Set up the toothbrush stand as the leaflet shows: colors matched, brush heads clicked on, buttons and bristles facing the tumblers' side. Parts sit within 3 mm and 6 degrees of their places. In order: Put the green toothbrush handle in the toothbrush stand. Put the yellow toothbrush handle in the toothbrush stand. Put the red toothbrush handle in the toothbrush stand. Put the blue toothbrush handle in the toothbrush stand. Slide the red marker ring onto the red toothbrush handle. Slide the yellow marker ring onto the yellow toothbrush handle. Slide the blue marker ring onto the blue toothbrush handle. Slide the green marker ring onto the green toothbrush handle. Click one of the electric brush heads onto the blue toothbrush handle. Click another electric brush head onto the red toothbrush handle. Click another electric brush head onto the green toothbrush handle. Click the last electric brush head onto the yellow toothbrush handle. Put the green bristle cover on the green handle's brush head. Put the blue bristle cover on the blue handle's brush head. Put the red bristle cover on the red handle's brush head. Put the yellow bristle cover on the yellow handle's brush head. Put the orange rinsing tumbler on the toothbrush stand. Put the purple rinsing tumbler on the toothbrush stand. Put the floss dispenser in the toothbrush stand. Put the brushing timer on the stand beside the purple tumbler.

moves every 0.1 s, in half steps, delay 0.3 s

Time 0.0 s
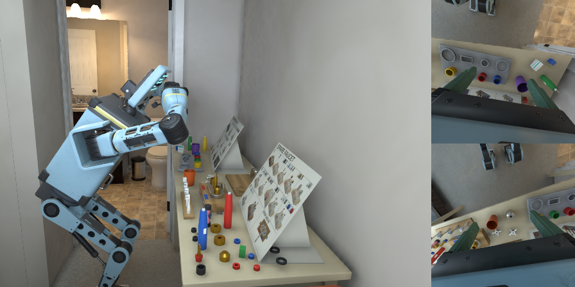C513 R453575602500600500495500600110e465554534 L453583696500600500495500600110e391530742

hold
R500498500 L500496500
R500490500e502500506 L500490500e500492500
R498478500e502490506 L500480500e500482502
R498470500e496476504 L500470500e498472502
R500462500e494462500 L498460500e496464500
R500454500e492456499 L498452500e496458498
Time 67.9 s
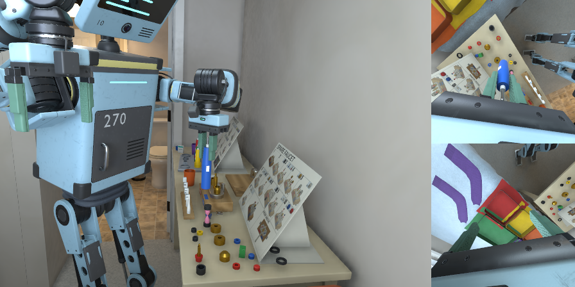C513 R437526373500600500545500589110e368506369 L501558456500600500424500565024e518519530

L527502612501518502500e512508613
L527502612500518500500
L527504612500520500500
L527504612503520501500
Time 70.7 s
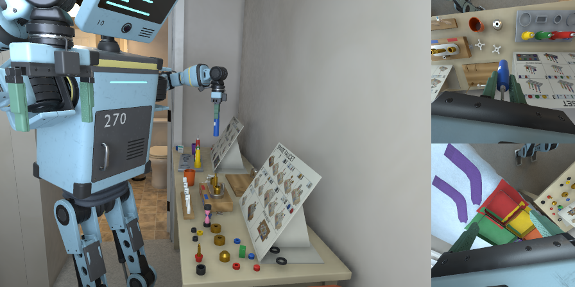C513 R437526374500600500545500589110e368506369 L507554620500600500518500598024e434511646

L465500605501518502500e469502491
L465498605500518500500e474502493
L463498606502520499500e480502496
L461498606502520499500
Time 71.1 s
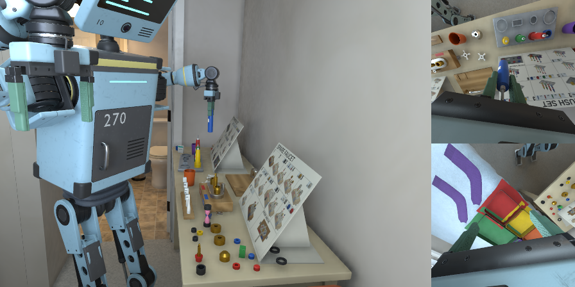C513 R437526374500600500545500589110e369506369 L498554646500600500533501594024e421512644

L463500606503520501500
L465502605503520501500
L466510602500522500500
L468524597500526500500
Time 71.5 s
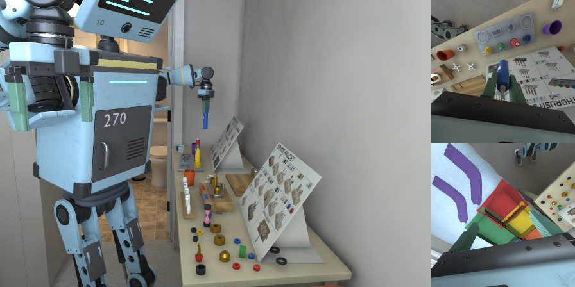C513 R437525374500600500545500589110e368505369 L489553669500600499546501589024e418512643

L475554580502526499500
L483582560503522501500
L492600533503518501500
L499608512502518499500
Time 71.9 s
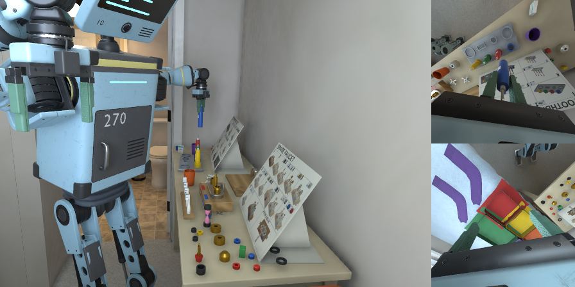C513 R437525374500600500545500589110e368505369 L483556688500600499558501581024e421512644

L501610502502522499500
L503602501500522500500
L503582501500514500500
L504560498
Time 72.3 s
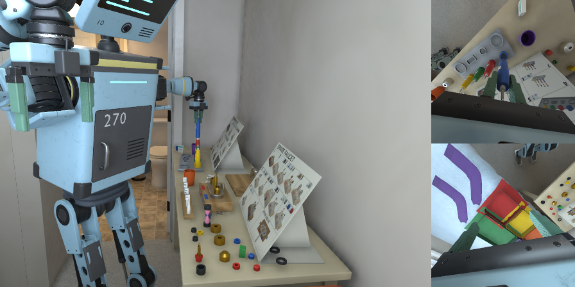C513 R437525374500600500545500589110e368505369 L480576697500600500570500572024e424520644

L501530497
L500508500
hold
hold
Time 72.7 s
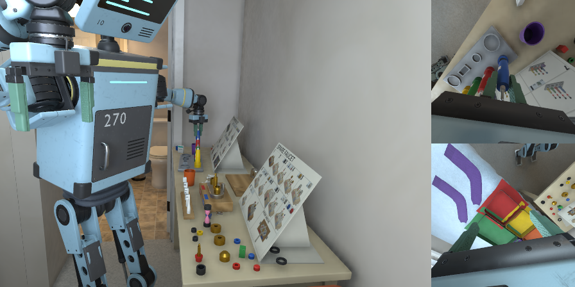C513 R437525374500600500545500589110e368505369 L480596697500600500577500564024e426528644

hold
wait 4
L499502498
L499506498501500502500e502510499
L499510498499500503500
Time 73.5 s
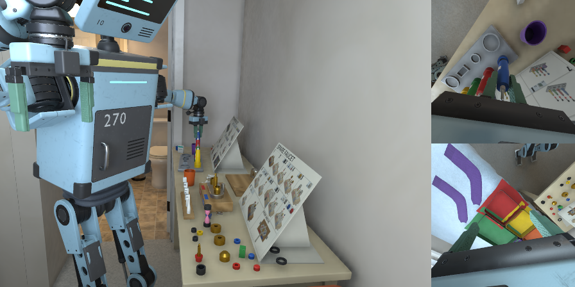C513 R437525374500600500545500589110e368505369 L480596697500600500577500564024e426528644

L499512498
L499512498
L500510500
L499512498
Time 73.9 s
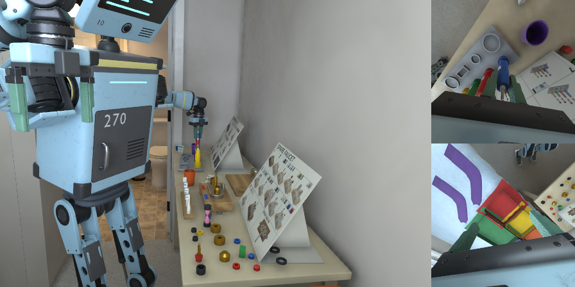C513 R437525374500600500545500589110e368505369 L480597697499600499577501564024e426529644

L500512500
L499512498
L502510499
L499510498
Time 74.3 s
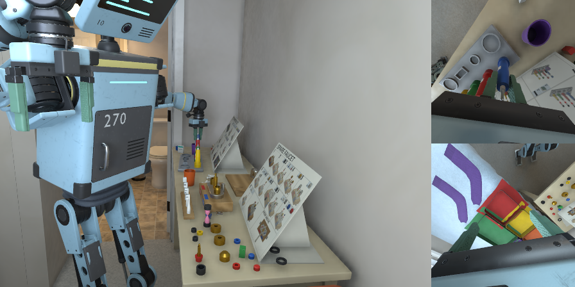C513 R437525374500600500545500589110e368505369 L480600697499600500577501564024e427531644

L500510500
L500510500
L502510499
L502510499
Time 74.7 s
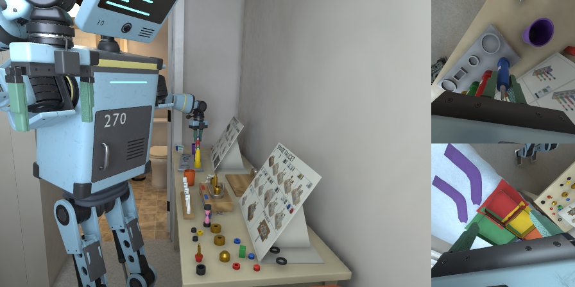C513 R437525374500600500545500589110e368505369 L480603697499600500577501564024e427532644

L500508500
L500500500
hold
hold
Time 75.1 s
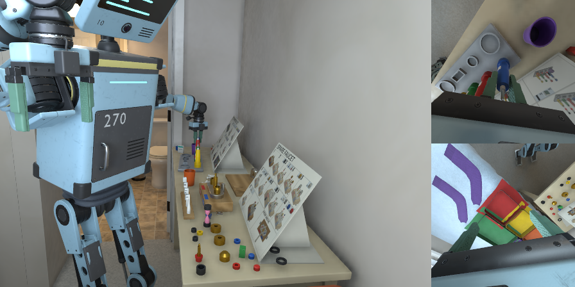C513 R437526374500600500545500589110e368505369 L480604697499600500577501564024e428533644

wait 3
L500500500500500500514
L500500500500500500512
hold
hold
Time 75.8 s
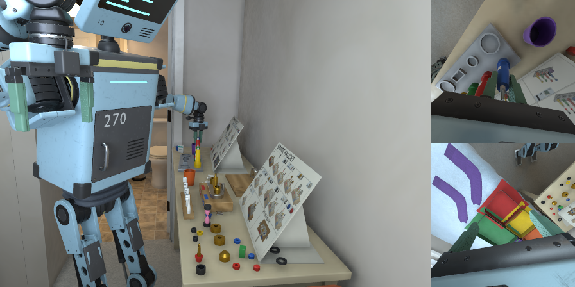C513 R437525374500600500545500589110e368505369 L480604697499600499577501564024e428532644

hold
hold
L500474500
L499446498
L499420498
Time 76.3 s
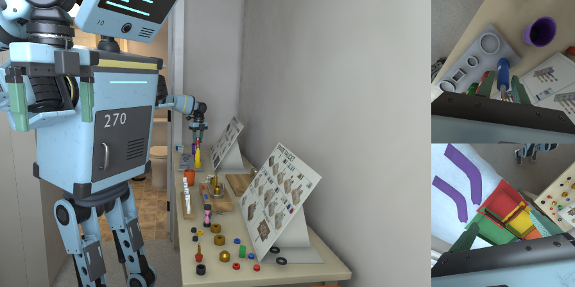C513 R437525374500600500545500589110e368505369 L480604697499600500577501564036e428532643

L500412496500500500505
L508428476
L516456452
L527480424497502499500
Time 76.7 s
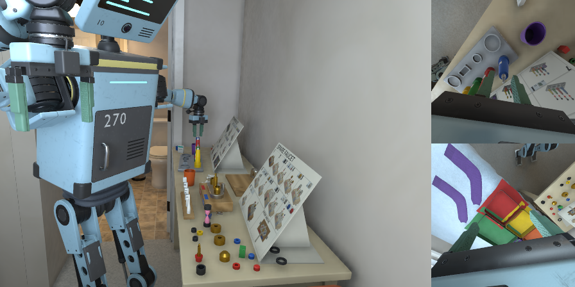C513 R437525374500600500545500589110e368505369 L480589696499600500577501564042e425525644

L537492403495504498500
L540498393494504496500e481510494
L540500393e487514496
L541502394496502497500
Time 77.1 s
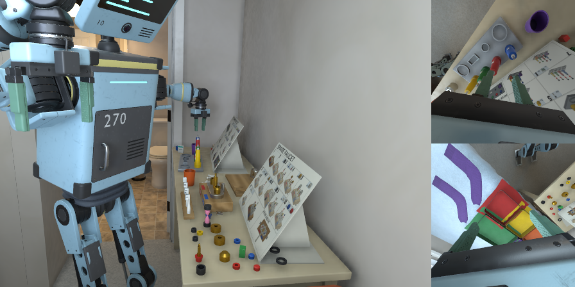C513 R437525374500600500545500589110e368505369 L485583681499600499578501563041e419522643

L543502394496504497500
L544502391494504496500
L544500391e522510504
L543500394496502497500e530512505
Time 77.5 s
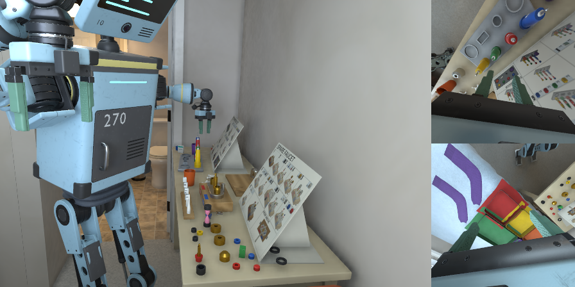C513 R437525374500600500545500589110e368505369 L494583659501600497579501561041e418524643

L543500394496504497500e538508508
L541498394495504498500e545504509
L541498394494504496500e551504508
L540500393e557504507
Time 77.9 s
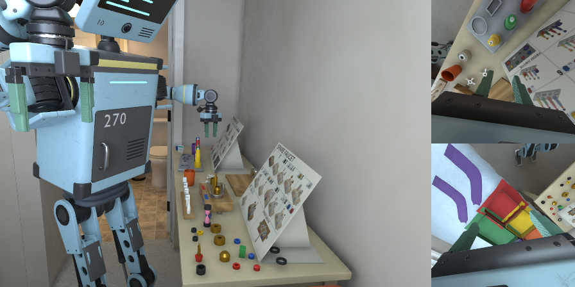C513 R437525374500600500545500589110e368505369 L503583635503600494580501559041e424526644

L542500392496502497500e568502506
L540500393496504497500
L540498393496504497500
L536498393495504498500
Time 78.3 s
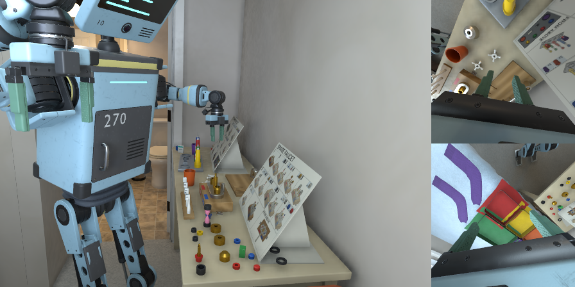C513 R437526374500600500545500589110e369506369 L511583612505600492582501558041e437526645

L533498392e589494491
L528500390496502497500
L525500389496504496500
L521502389496504496500
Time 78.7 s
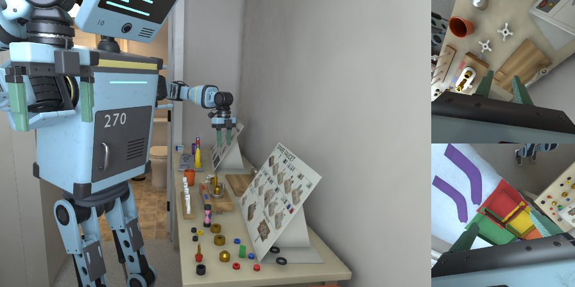C513 R437525374500600500545500589110e368505369 L518582592506599489583501556041e451524645

L520502387496504497500
L514500386495504498500
L513500386
L508498386496502497500
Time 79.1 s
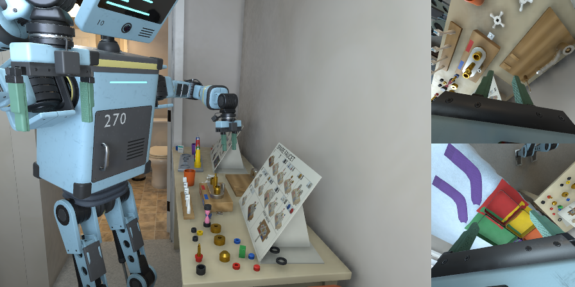C513 R437525374500600500545500589110e368505369 L524583565508599486585500553041e478519637

L504498386496502497500e591476423
L499498386495504498500e583476416
L499498386496504497500e576480411
L496498388496504497500e569486405
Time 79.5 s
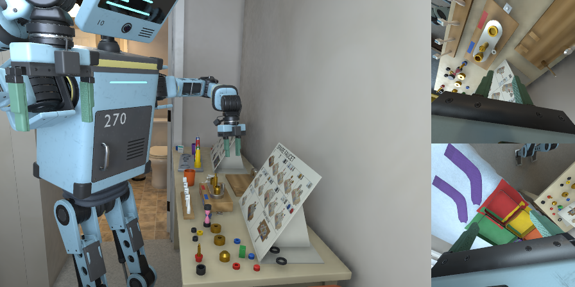C513 R437525374500600500545500589110e369506369 L525583540509598484585501552041e499515622

L493500387495504498500e561488403
L493502387495502498500
L495496386496502496500
L491498388496504497500
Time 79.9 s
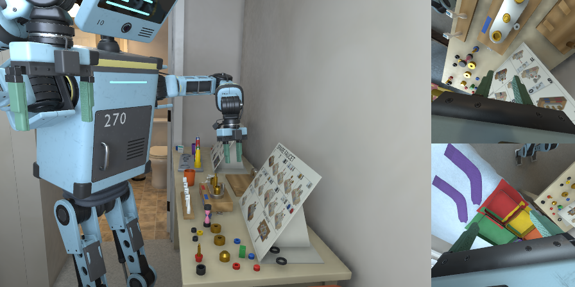C513 R437526374500600500545500589110e369506369 L524583516510598481587501549041e515511601

L490500386496504497500e527498393
L493500387495502498500e520498392
L495498386495502498500e512500394
L494508389496504497500e506510396
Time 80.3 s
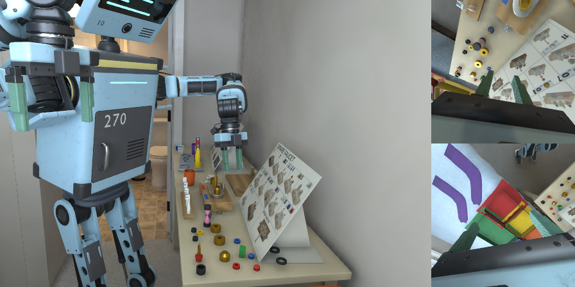C513 R437525374500600500545500589110e368506369 L522582491511597479588500548041e523511578

L496512390496504496500e496514399
L498530394495504498500e492526403
L505544397495504498500
L510564408496504497500
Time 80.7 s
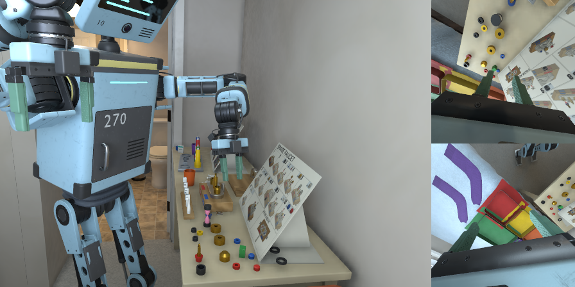C513 R437525374500600500545500589110e368506369 L521583470512596476589500546041e524511560

L513572415496502496500
L515580423494502496500
L515586428495504498500
L516586429496504497500e454560427
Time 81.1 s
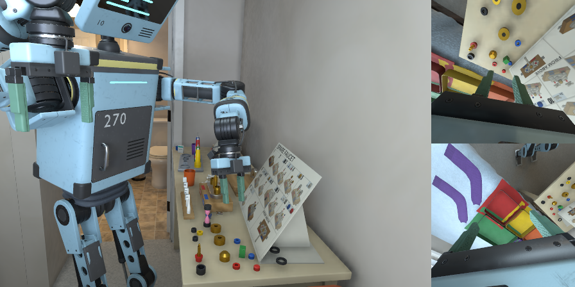C513 R437525374500600500545500589110e368506369 L522594449513595473590500544041e521519540

L513584433496504496500e447558426
L511572450
L507556474
L506530490
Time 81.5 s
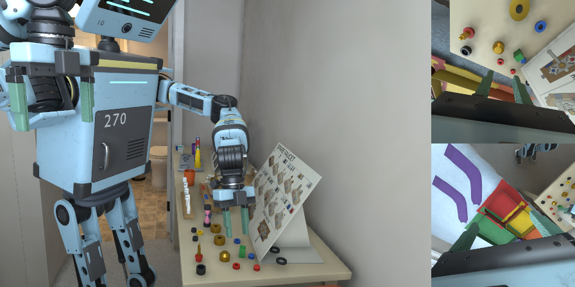C513 R437525374500600500545500589110e368505369 L525612432513595470591500542041e513532523

hold
hold
hold
hold
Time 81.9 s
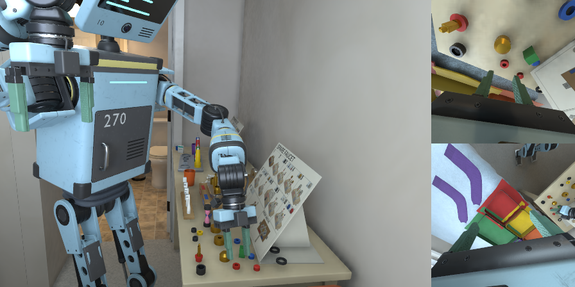C513 R437525374500600500545500589110e368505369 L526621427514594469591500541041e504541514

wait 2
L497518504
L494536505
L494540505
L498530501
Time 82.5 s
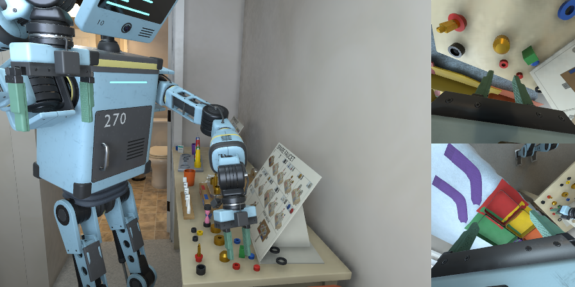C513 R437525374500600500545500589110e368505369 L526623427514594469591500541041e504542515

L500516500
hold
L500500500
hold
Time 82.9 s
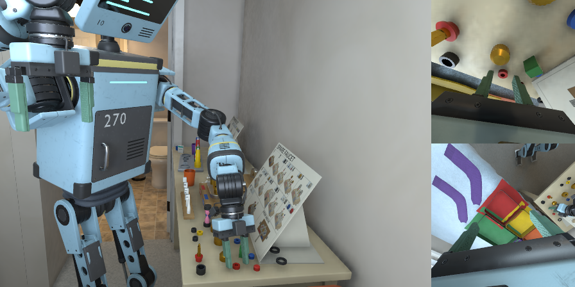C513 R437525374500600500545500589110e368505369 L525629428514594469591500541041e502546514

L500500500500500500460
hold
hold
hold
hold
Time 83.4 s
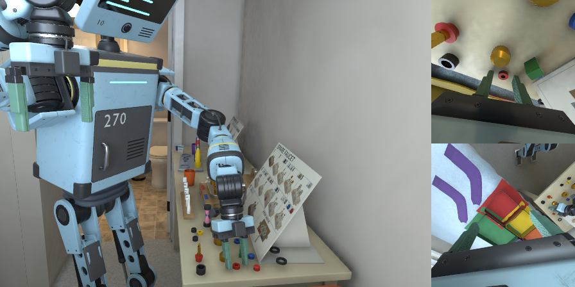C513 R437525374500600500545500589110e368505369 L525629428514594469591500541026e502546514

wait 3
L500476504500498500500
L498452514500496500500
L495432538501492502500e553442547
L488428562504488503500e561432564
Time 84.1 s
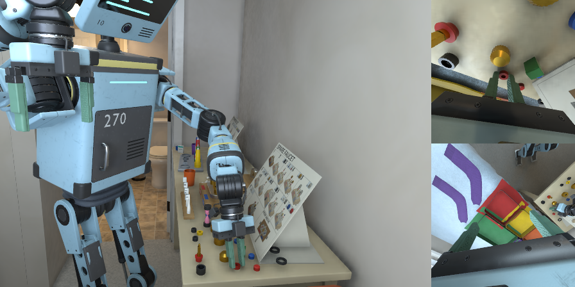C513 R437525374500600500545500589110e368505369 L525629428514594469591500541020e503545515

L489424577504486503500e557432574
L489432586504486503500e547442581
L496442596503486501500e539448588
L501458605504484503500e532460591
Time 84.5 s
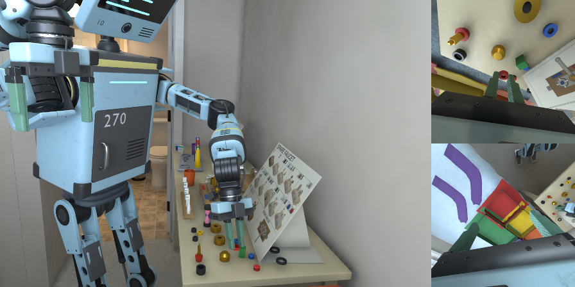C513 R437526374500600500545500589110e369506369 L523614437516594471588500547020e515532527

L505474609504482504500e527472594
L510484614504482504500e519478596
L511490615504482503500e512482599
L510490614504484503500e505484600
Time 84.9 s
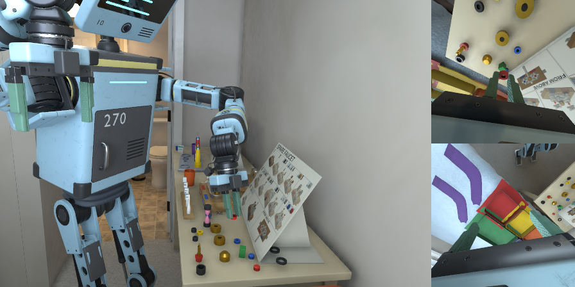C513 R437526374500600500545500589110e368505369 L523603458518595474582500557020e522523547

L510494614504484503500e499488601
L511494615504484503500e491488603
L512490614504484503500e483486605
L512490613504484503500e476490604
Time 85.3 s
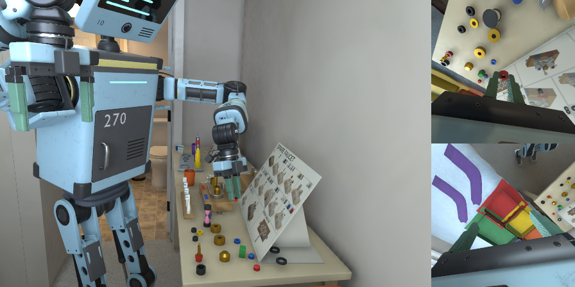C513 R437526374500600500545500589110e368506369 L525600482519596478574500567020e524519569

L509494612502484504500e469494603
L511492611501486502500e460494603
L512492613504486503500e451494603
L510492614504484503500e443496600
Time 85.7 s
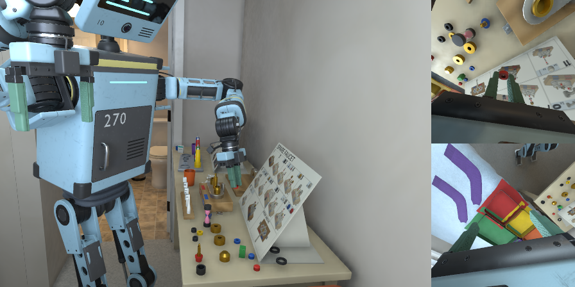C513 R437525374500600500545500589110e368505369 L528599504520596482567500574020e521517586

L505490614504484503500e436498595
L501492614502484504500
L497490611501484502500
L494490613503484501500
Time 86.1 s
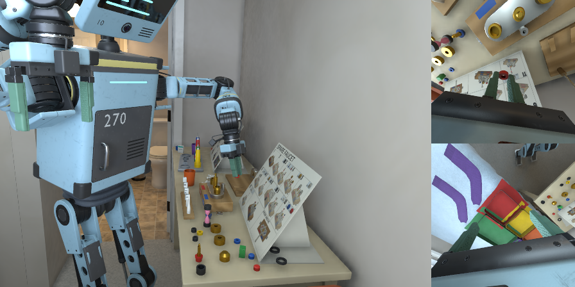C513 R437525374500600500545500589110e368505369 L530596531520597486557500582020e507516613

L489490613504484503500
L484490611502484504500
L478490609502484504500
L476492608502484504500e388520549
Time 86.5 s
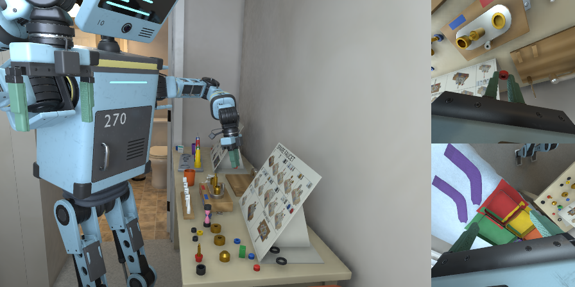C513 R437525374500600500545500589110e368505369 L529594556520597489547500588020e487519632

L471490608502482504500
L466490606502482504500
L461492606502484504500
L460490607504484503500e391512510
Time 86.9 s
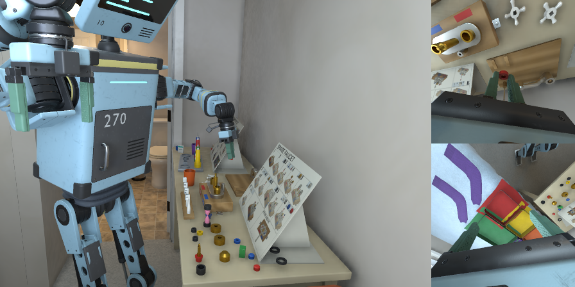C513 R437525374500600500545500589110e368505369 L525592579519598492536501593020e463523643

L456490605502484504500
L453490602502484504500
L452490600501484502500e407498493
L450492601501484502500e413500487
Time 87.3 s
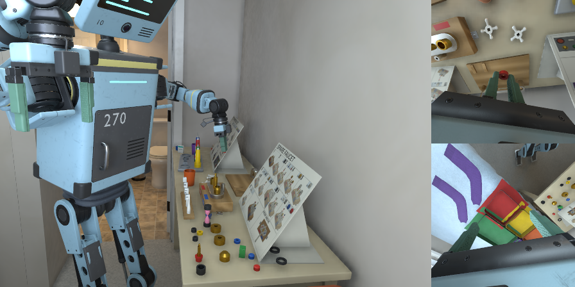C513 R437526374500600500545500589110e369506369 L516590603517598496524500597020e439525646

L451492603502484504500e426496486
L451492603502486504500e438492484
L454490601500486504500e448492486
L452490600500484504500e457492486
